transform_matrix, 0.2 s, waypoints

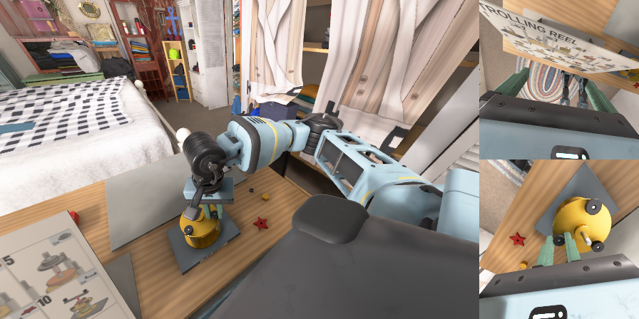R 411 -171 107, 0 0 -100, 66 75 0, 21. L 436 283 338, 0 0 -100, 0 -100 0, 110. Base. Head -42 39. Camera 177 -57 504, 58 -52 -63, -66 -75 0
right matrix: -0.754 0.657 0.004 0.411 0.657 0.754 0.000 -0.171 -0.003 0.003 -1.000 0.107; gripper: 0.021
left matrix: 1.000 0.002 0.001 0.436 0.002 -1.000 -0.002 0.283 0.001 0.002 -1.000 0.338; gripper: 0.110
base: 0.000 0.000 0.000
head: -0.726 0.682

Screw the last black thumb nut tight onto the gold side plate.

right matrix: -0.349 0.937 0.011 0.412 0.937 0.349 0.003 -0.172 -0.001 0.011 -1.000 0.107; gripper: 0.007
